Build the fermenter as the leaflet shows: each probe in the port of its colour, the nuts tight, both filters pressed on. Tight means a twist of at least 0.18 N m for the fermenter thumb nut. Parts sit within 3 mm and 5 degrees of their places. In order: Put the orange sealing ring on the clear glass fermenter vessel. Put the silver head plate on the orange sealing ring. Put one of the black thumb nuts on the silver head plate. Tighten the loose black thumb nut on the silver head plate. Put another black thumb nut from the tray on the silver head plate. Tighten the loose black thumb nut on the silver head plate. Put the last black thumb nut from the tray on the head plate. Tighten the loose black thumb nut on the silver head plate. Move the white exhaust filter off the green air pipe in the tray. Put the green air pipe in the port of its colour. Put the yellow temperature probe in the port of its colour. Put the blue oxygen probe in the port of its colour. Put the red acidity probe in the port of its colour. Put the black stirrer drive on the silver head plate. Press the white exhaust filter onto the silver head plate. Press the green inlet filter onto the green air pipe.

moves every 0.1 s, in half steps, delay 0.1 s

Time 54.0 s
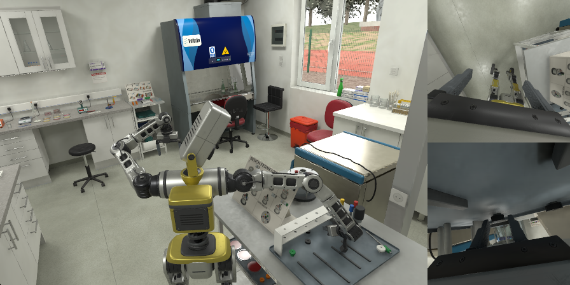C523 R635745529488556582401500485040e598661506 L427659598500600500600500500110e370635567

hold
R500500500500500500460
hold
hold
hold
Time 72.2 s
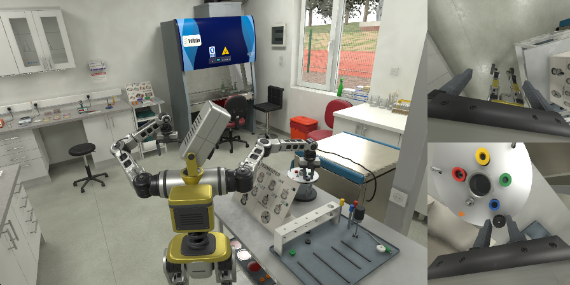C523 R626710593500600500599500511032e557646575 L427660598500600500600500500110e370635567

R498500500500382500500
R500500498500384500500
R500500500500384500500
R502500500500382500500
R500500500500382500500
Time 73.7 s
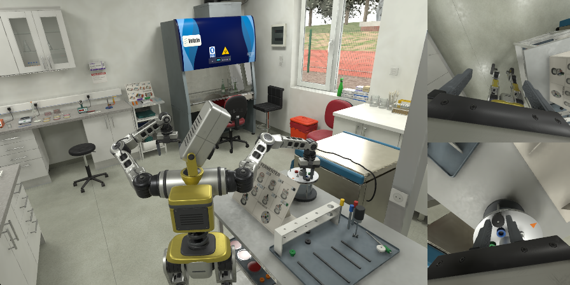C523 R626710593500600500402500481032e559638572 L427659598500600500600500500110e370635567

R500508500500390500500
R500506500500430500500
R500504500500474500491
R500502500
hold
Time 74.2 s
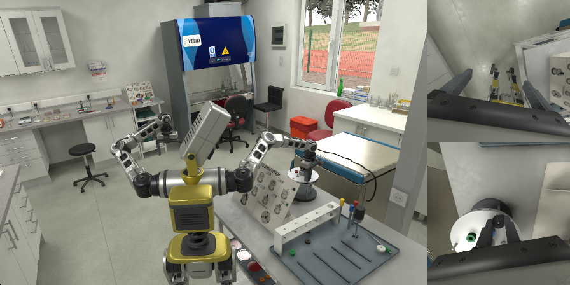C523 R626711592500600500424500435025e560636571 L427659598500600500600500500110e370635567

hold
R500500500500508500497
R500500500500548500500
R500500500500590500500
R500500500500612500500
R500500498500616500500
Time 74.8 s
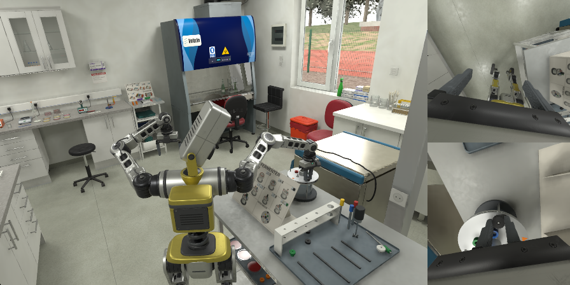C523 R626711593500600500404500473025e559638572 L427659598500600500600500500110e370635567

R500500498500618500500
R498500498500618500500
R498500500500618500500
R498500500500618500500
R498500500500616500500
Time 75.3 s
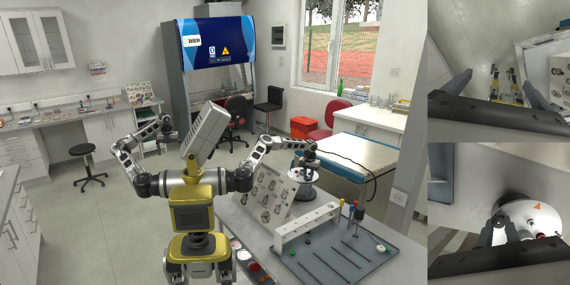C523 R626711592500600500430500572025e558642574 L427659598500600500600500500110e370635567

R498500500500616500500
R498500500500618500500
R496500499500618500500
R496500501500618500500
R498500502500616500500
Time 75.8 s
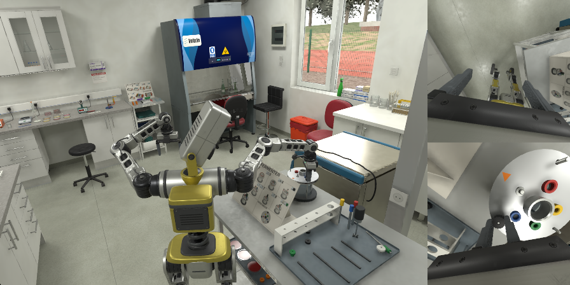C523 R627711592500600500530500596025e557645575 L427659598500600500600500500110e370635567

R497500504502616500500
R497500504502616500500
R497498504502618500500
R499498504500618500500
R499498504500616500500
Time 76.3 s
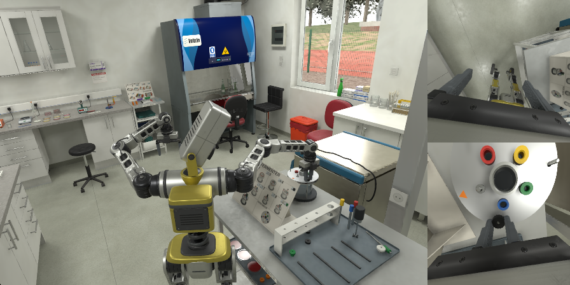C523 R626711592500600500598500520025e557648575 L427659598500600500600500500110e370635567

R499500504502616500500
R499500504502618500500
R499500504500610500500
R501500504500570500500
hold
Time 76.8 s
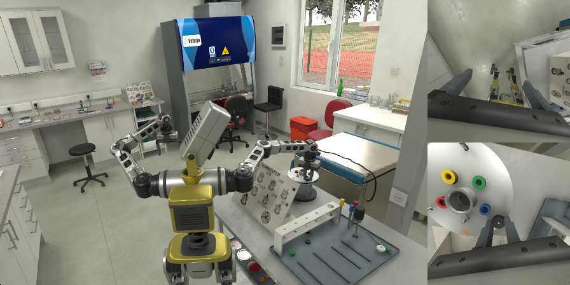C523 R626711592500600499569500427025e557650575 L427659598500600500600500500110e370635567

hold
hold
R501500504502500498507
hold
hold
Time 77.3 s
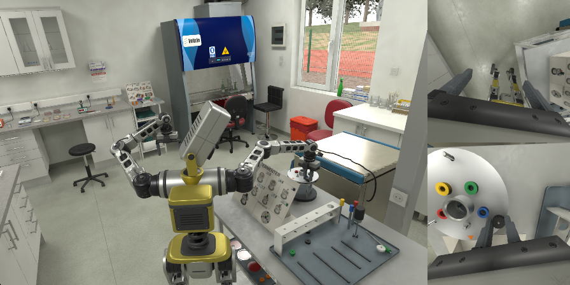C523 R626712593500600500565500424032e556650576 L427659598500600500600500500110e370635567

R500500500500498500500
R500496498500472500500
R500492498500428500500
R500490500500396500500
R500496500500384500500
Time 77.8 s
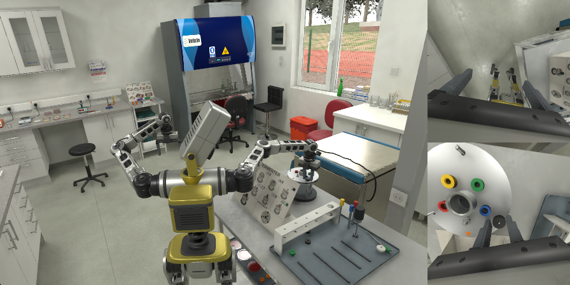C523 R626710592500600500587500450032e556648575 L427659598500600500600500500110e370635567

R502500500500382500500e503488496
R502500498500384500500e503486496
R500498500500384500500e501486496
R498500500500384500500
R500500500500382500500
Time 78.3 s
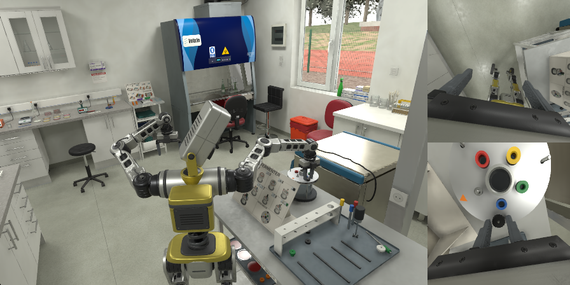C523 R626710592500600500586500552032e557645575 L427660598500600500600500500110e370635567

R500500498500382498500
R500500500500382500500
R500500502500384500500
R500500500500384500500
R500500500500382500500
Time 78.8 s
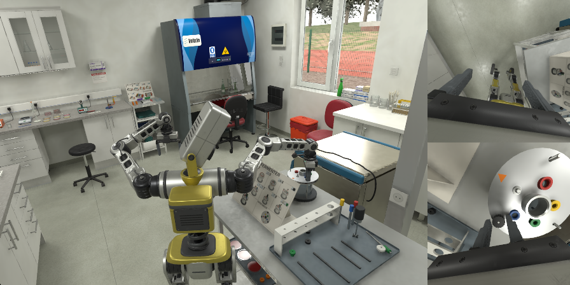C523 R626710592500600500496500600032e558643574 L427659598500600500600500500110e370635567

R500500500500382500500
R500500500500384500500
R500500500500384500500
R500500500500382500500
R500500500500382500500
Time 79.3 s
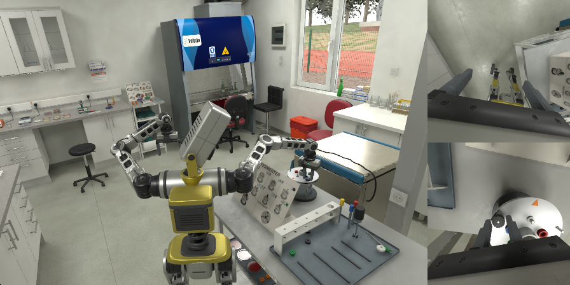C523 R626710592500600500410500544032e558640573 L427659598500600500600500500110e370635567

R500500500500384500500
R500502500500384500500
R500508500500382500500e510482490
R500510500500408500500e510486492
R500504500500454500500
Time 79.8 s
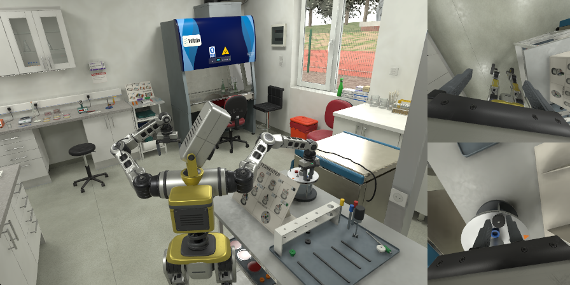C523 R626711592500600500418500443032e560636571 L427659598500600500600500500110e370635567

R500500500500488500491
R500500500
hold
hold
R500500500500526500497
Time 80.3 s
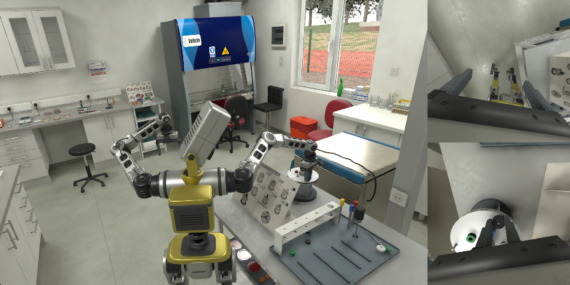C523 R626712592500600500424500434025e560636571 L427659598500600500600500500110e370635567

R500500500500572500500
R500500500500604500500
R500500500500616500500
R500500500500618500500
R500500500500618500500
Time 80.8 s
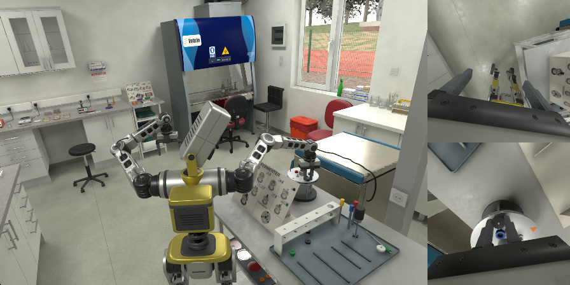C523 R626712592500600500401500516025e559640573 L427659598500600500600500500110e370635567

R500500500500616500500
R498500500500616500500
R498500500500618500500
R498500502500618500500
R498500502500616500500
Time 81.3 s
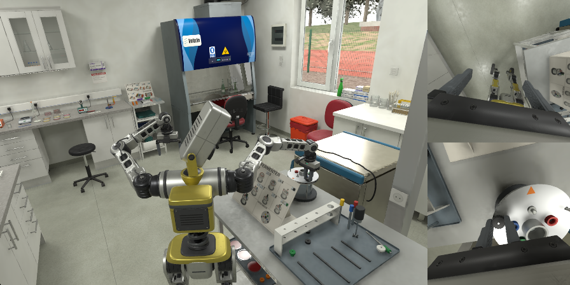C523 R626712592500600500466500594025e558643574 L427659598500600500600500500110e370635567

R498502502500616500500
R498502502500618500500
R498500502500618500500
R498500502500616500500
R497500504500616500500
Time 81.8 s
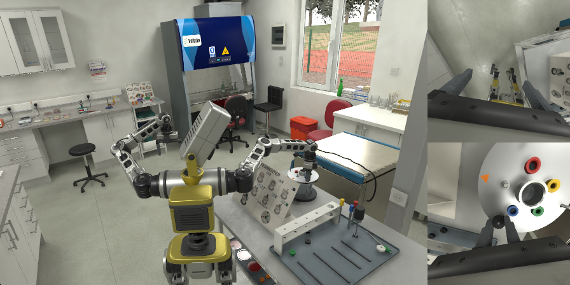C523 R626712592500600500566500575025e557646575 L427659598500600500600500500110e370635567

R497500504500618500500
R499500504500618500500
R499500504502616500500
R499500504502616500500
R499500504500616500500
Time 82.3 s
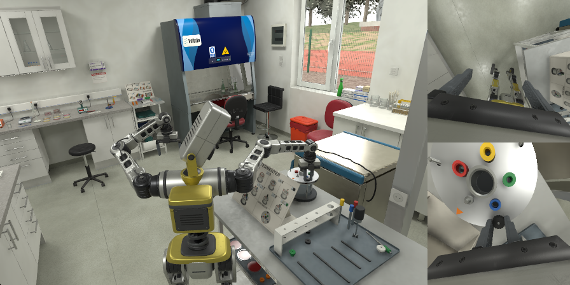C523 R626712592500600500597500478025e556649575 L427659598500600500600500500110e370635567

R499500504500618500500
R500500502502592500500
R502500502502546500500
hold
hold
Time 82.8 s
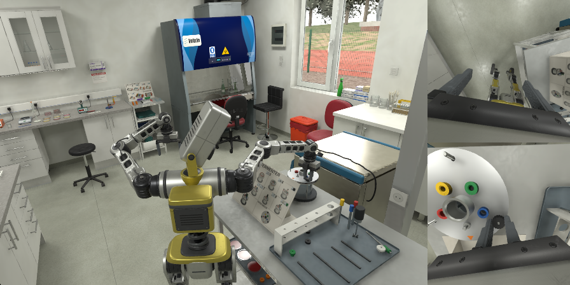C523 R626712592500600500565500424025e557650575 L427659598500600500600500500110e370635567

hold
R502500502500500500507
hold
hold
hold
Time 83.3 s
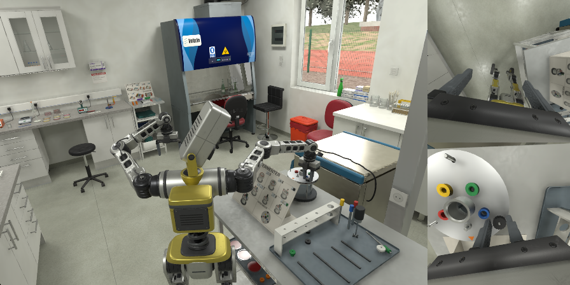C523 R626712593500600500565500424032e557650575 L427659598500600500600500500110e370635567

R500498500500474500500
R500492500500428500500
R500490500500394500500
R498492500500384500500e498484500
R498498500500384500500e500484498
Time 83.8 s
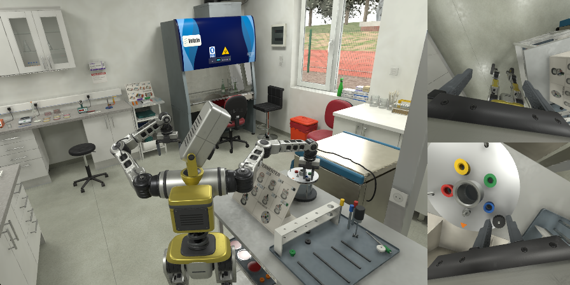C523 R626710593500600500598500480032e557648575 L427659598500600500600500500110e370635567

R500500500500382500500
R500500498500382500500
R500498500500382500500
R500500500500384500500
R500500500500384500500
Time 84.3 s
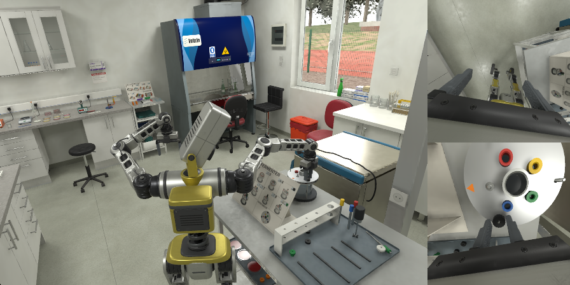C523 R626710592500600500565500576032e557645574 L427659598500600500600500500110e370635567

R500500500500382500500
R500502500500382500500
R502500500500384500500
R500500500500384500500
R500500500500382500500
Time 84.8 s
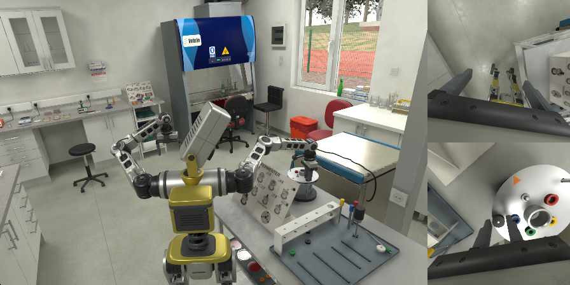C523 R626710592500600500464500593032e558643574 L427659598500600500600500500110e370635567

R500500500500382500500
R500500502500384500500
R500500500500384500500
R500500500500382500500
R502500500500382500500
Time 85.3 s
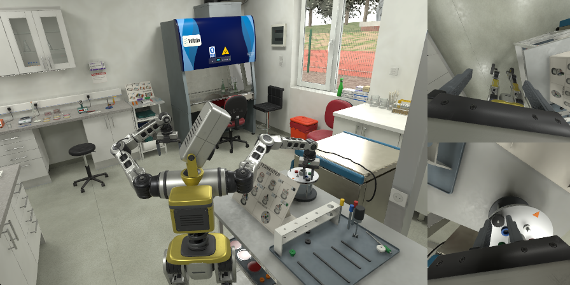C523 R626710592500600500401500513032e558639573 L427659598500600500600500500110e370635567

R500504500500384500500
R500510500500384500500e510484490
R500510500500408502500e510488492
R500504500500454500500e507494497
R500502500500488500491
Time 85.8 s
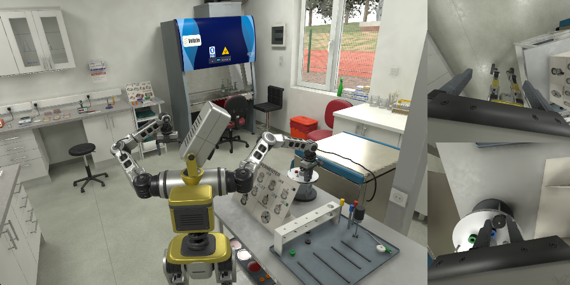C523 R626712593500600500424500435032e560636571 L427659598500600500600500500110e370635567

hold
hold
hold
R500498500500526500497
R500498500500572500500
R500498500500604500500
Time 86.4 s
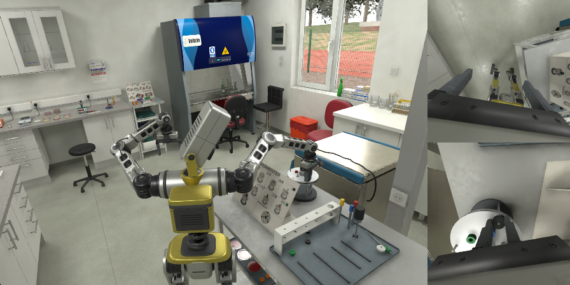C523 R626712592500600500416500445025e560637571 L427659598500600500600500500110e370635567

R500498500500616500500
R500498500500618500500
R500498500500618500500
R498498500500616500500
R498498500500616500500
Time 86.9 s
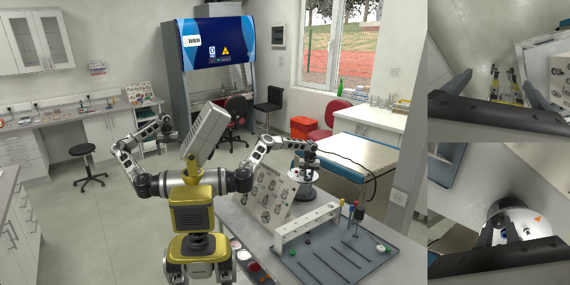C523 R626712592500600500411500546025e558641573 L427659598500600500600500500110e370635567

R498498500500618500500
R498498500500618500500
R498498500500618500500
R498498500500616500500
R498498502500616500500
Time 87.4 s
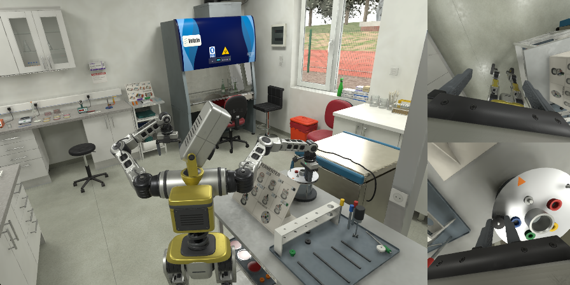C523 R626712592500600500498500600025e557645574 L427659598500600500600500500110e370635567

R498498502500618502500
R498498502500618502500
R498498502500616500500
R498498502500616500500
R498498502500618500500
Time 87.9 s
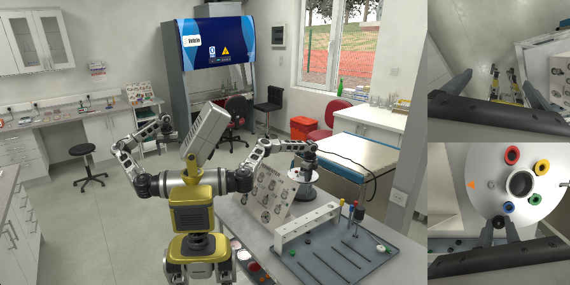C523 R626712592500600500587500550025e557648575 L427659598500600500600500500110e370635567

R500498502500618500500
R500500502500616500500
R500500502500616500500
R499500504500618500500
R499500504500592500500
